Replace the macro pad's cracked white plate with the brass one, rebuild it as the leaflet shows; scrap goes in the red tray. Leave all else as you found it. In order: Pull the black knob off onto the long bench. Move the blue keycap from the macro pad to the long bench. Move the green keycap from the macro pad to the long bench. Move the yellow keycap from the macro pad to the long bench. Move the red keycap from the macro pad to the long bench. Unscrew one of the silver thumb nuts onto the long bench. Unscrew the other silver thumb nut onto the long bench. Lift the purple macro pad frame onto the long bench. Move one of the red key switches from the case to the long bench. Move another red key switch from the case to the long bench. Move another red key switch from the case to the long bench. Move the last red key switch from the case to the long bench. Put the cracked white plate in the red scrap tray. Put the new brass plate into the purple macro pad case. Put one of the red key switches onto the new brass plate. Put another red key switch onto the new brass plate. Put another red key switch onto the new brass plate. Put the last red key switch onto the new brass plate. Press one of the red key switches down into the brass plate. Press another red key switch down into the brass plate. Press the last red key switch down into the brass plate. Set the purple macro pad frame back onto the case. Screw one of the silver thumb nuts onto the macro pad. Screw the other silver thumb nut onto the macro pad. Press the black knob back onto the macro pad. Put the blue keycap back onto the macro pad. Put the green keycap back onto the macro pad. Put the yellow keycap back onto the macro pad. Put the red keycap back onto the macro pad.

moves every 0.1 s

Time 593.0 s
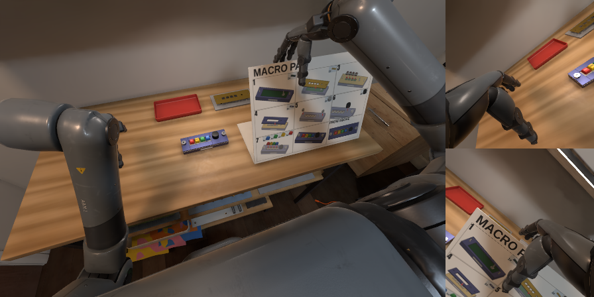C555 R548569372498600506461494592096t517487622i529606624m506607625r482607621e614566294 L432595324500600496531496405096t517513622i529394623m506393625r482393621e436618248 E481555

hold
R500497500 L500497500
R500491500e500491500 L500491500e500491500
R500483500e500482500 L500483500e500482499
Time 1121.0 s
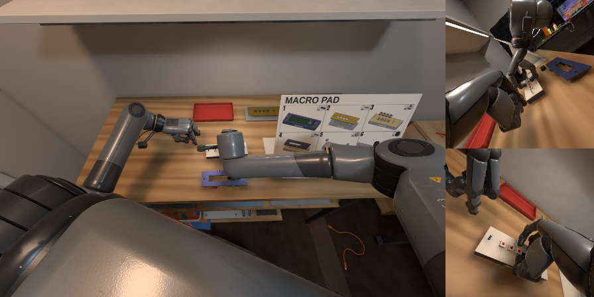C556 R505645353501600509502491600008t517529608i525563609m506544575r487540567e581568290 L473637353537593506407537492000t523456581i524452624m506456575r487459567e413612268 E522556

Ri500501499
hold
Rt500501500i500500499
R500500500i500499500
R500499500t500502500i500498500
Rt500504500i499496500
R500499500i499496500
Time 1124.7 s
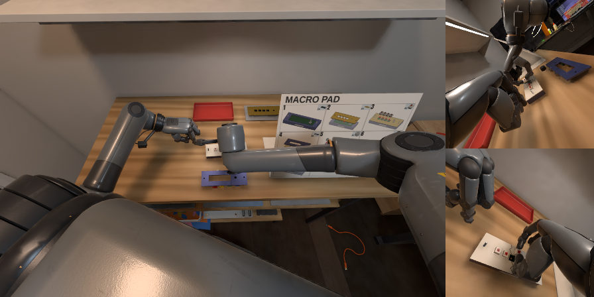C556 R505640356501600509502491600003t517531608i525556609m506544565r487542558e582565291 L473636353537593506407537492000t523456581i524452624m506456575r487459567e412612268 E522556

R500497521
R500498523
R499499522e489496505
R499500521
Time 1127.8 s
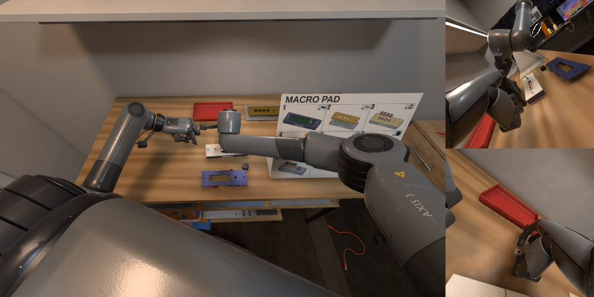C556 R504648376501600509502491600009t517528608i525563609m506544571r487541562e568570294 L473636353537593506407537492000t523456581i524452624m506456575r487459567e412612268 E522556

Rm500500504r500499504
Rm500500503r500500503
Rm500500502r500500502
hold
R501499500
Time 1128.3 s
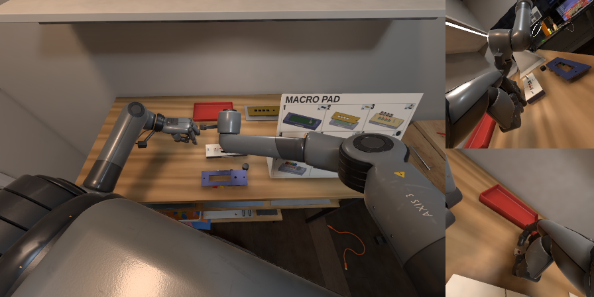C556 R504648376501600509502491600008t517529608i525564609m506544575r487540566e568570294 L473636353537593506407537492000t523456581i524452624m506456575r487459567e412612268 E522556

R501495499e502494501
R501490498
R499485493
R497482488
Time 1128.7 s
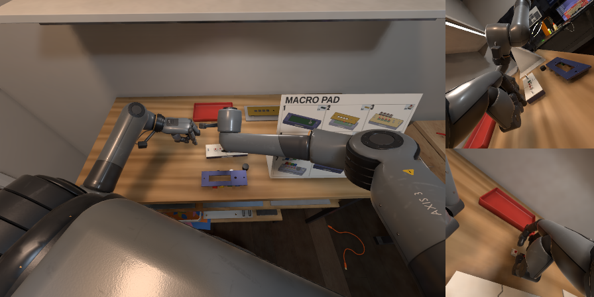C556 R504643374501600509502491600008t517529608i525564609m506544575r487540566e570567294 L473637353537593506407537492000t523456581i524452624m506456575r487459567e413612268 E522556

R495482483
R494486480
R494491477e508493499
R495495476e508495499
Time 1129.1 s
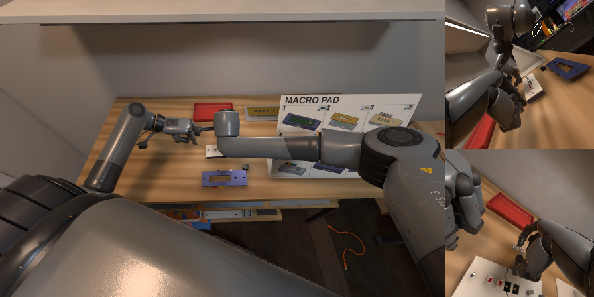C556 R502639367501600509502491600008t517529608i525564609m506544575r487540566e574565294 L473637353537593506408537492000t523456581i524452624m506456575r487459567e413612268 E522556

R496499476e508499498
R496502476e507502498
R497503476e506502497
R498505477 L501500500
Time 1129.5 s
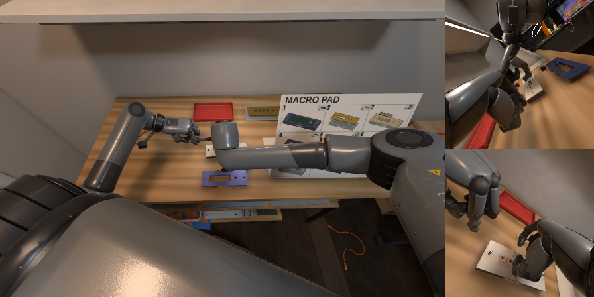C556 R501639356501600509502491600008t517529608i525564609m506544575r487540566e578565293 L473637353537593506407537492000t523456581i524452624m506456575r487459567e413612268 E522556

R498510485 L506500500
R499515494 L512500500
R499513500 L519500500
R499509501 L524502500
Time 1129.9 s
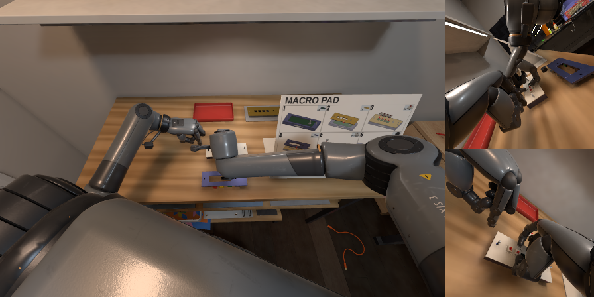C556 R500644352501600509502491600008t517529608i525564609m506544575r487540566e578568291 L479637353537593506407537492000t523456581i524452624m506456575r487459567e414613269 E522556

R500504500 L525505500
R501501500 L523508499
L515509499
L507507500
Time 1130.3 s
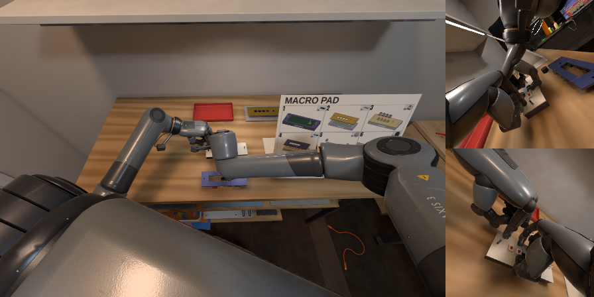C556 R500645353501600509502491600008t517529608i525564609m506544575r487540566e577569291 L487641353537593506407537492000t523456581i524452624m506456575r487459567e417614270 E522556

L502504500
R500500500
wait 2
L500500500
L500501500
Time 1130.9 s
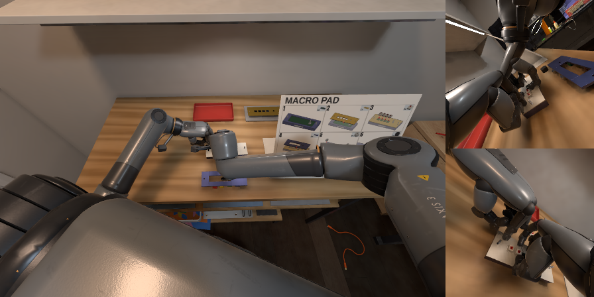C556 R500645353501600509502491600008t517529608i525564609m506544575r487540566e577569291 L487641353537593506407537492000t523456581i524452624m506456575r487459567e418615270 E522556

R500501499 L500502500
R501501499 L500503500
R501502499 L500503500
L500504500i500501500
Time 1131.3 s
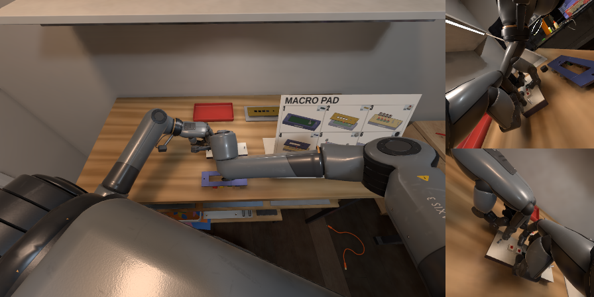C556 R500645353501600509502491600008t517529607i525564609m506544575r487540566e578569292 L487642353537593506408537492000t523456581i524452624m506456575r487459567e418615270 E522556

R500502500t500499501
L500505500
hold
R500503500t500498501 Li500502499
Ri500501500
Li500503499
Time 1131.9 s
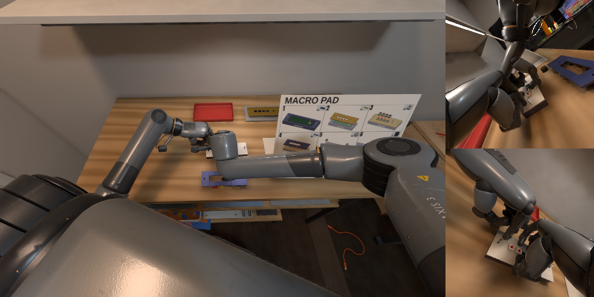C556 R500646353501600509502491600008t517530607i525564609m506544575r487540566e577569292 L487642354537593506408538492000t523456581i524452624m506456575r487459567e418615271 E522556

Rt500501501i500497500
Rt500503501i500495500
R500502501 Li500502499
Ri499495500
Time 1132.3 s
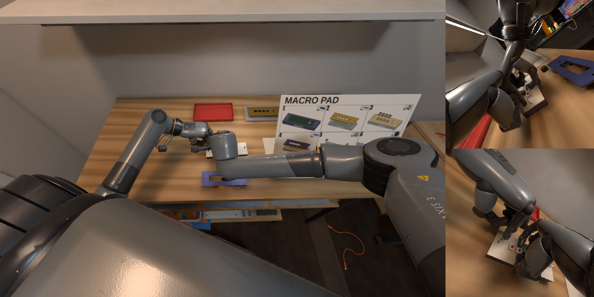C556 R500645353501600509502491600003t517532607i525560609m506544575r487540566e578569292 L487642354537593506408538492000t523456581i523453624m506456575r487459567e418615271 E522556

Rt500502500i499495500
Rt500502500i499495500 Li500501500
Rt500499500i500499499 Li500502499
Rt501501499i500498498m500500499r500500499 Li500501500
Rt501504498i500496497m500500497r500500497
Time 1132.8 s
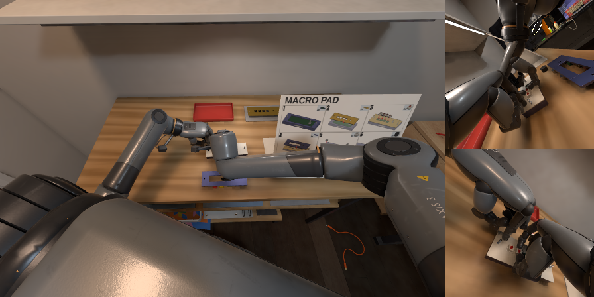C556 R500645353501600509502491600003t517532607i525558609m506544575r487540566e577569292 L487642353537593506408538492000t523457581i523453624m506456575r487459567e418615271 E522556

hold
Ri500495498m500500497r500500497
Rt501506498i500494497m500500497r500500497
Rt501510496i499490494m500500497 Li500502499
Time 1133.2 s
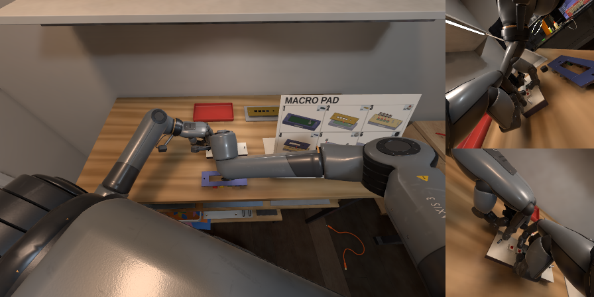C556 R500646353501600509502491600003t517532607i525558609m506544571r487540563e577569292 L487642353537593506408538492000t523456581i523453624m506456575r487459567e418615271 E522556

Rt502514494i499486492m500500497r500500497
Rm500500497r500500497
Rm500500497
R501500500m500500497r500501498
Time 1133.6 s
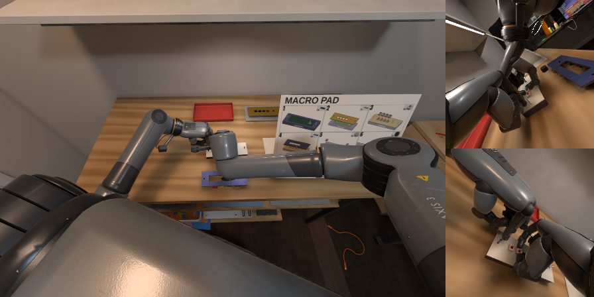C556 R500645353501600509502491600003t517532607i525558609m506544567r487540559e577569292 L487642353537593506408538492000t523457581i523453624m506456575r487459567e418615271 E522556

R501498500m500500497r500501498
R501496500
R500495500
R500493500t502514493i499485490m500501499r500501499 Li500501500
